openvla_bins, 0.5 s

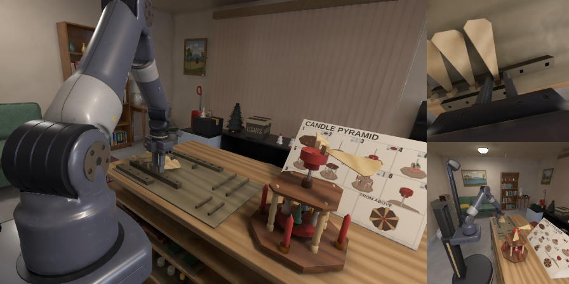R -216 103 835, -9 96 27, 79 24 -57, 26. Base. Camera 1287, 7 -95 -30

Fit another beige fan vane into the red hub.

128 128 128 128 126 127 22 128 128 128
